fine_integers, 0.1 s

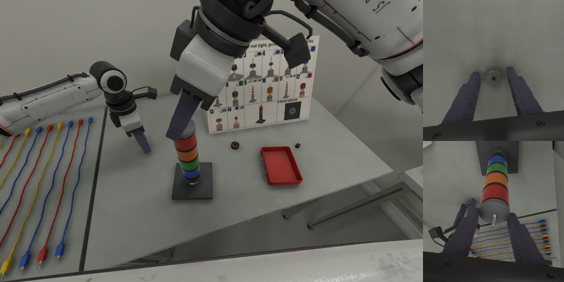R 366 35 261, 13 42 -90, -95 31 1, 48. L 516 203 15, 0 0 -100, -91 -42 0, 45. Base. Head -5 52. Camera 145 -6 482, 61 -5 -79, -9 -100 0
36615,3483,26136,-16132,22357,3830,4811,51635,20332,1456,26457,-16902,10,4536,0,0,0,-889,9086

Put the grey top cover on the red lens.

36614,3485,25937,-16131,22369,3807,4451,51632,20318,1457,26457,-16903,8,4536,1,-4,-1,-870,9089
